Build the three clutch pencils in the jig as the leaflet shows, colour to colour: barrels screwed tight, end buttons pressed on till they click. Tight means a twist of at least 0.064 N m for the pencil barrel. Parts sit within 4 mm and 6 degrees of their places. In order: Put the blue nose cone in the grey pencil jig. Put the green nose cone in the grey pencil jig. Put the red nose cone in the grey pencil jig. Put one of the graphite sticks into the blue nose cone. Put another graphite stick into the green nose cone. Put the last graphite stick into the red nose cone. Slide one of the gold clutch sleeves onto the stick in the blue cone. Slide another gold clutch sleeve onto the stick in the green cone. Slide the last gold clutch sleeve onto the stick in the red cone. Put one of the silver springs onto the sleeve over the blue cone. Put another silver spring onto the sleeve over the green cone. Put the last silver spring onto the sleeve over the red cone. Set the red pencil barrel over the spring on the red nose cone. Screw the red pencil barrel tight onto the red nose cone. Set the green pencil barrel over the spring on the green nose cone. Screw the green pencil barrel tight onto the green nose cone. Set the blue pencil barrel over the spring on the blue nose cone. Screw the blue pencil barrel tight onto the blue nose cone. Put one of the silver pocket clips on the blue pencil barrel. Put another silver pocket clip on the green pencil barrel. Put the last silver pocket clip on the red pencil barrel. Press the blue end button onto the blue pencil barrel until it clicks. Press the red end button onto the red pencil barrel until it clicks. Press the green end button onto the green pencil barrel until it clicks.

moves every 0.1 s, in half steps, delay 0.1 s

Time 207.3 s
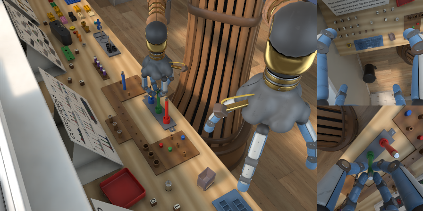C546 R500722485501600499416500446020t500480678i519499679m500519679r480500679e501644591 L555634351500600499411500546195t500610679i610500679m500390679r390500679e585593447

R499500503500408500500
R501498502500408500500
R501498502500406500500
R499498503500406500500
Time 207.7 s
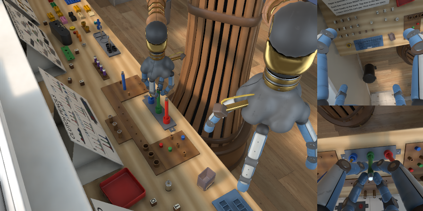C546 R501722486501600500472500404020t500480678i519499679m500520679r480500679e500644591 L555634351500600499411500546195t500610679i610500679m500390679r390500679e585593447

R499500503500406500500
R499500503500406500500e493500494
R499498503500406500500
R501498502500406500500
